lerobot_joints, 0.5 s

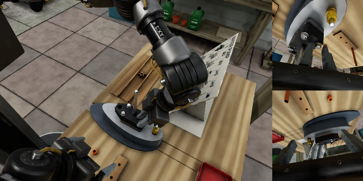R joints 61 22 -59 117 -82 -24 95, 466 -8 992, 17 56 -81, -96 29 0, 110. L joints 95 9 -125 59 -72 47 -22, 545 161 947, -44 -16 -88, 34 -94 0, 22. Torso joints 797. Base. Camera 602 -128 1468, -18 61 -77, 94 34 5
{"right_j1.pos": 60.6, "right_j2.pos": 21.7, "right_j3.pos": -58.9, "right_j4.pos": 116.8, "right_j5.pos": -81.6, "right_j6.pos": -23.9, "right_j7.pos": 95.4, "right_grip.pos": 100, "left_j1.pos": 94.6, "left_j2.pos": 8.7, "left_j3.pos": -125.1, "left_j4.pos": 59.3, "left_j5.pos": -72.5, "left_j6.pos": 47.3, "left_j7.pos": -21.7, "left_grip.pos": 20, "t1.pos": 797.2, "forward.pos": 0.0, "left.pos": 0.0, "turn_left.pos": 0.0}

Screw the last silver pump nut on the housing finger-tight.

{"right_j1.pos": 60.6, "right_j2.pos": 21.7, "right_j3.pos": -58.9, "right_j4.pos": 116.7, "right_j5.pos": -81.6, "right_j6.pos": -23.9, "right_j7.pos": 95.4, "right_grip.pos": 100, "left_j1.pos": 94.6, "left_j2.pos": 8.8, "left_j3.pos": -125.1, "left_j4.pos": 59.3, "left_j5.pos": -72.5, "left_j6.pos": 47.3, "left_j7.pos": -21.7, "left_grip.pos": 0, "t1.pos": 797.2, "forward.pos": 0.0, "left.pos": 0.0, "turn_left.pos": 0.0}
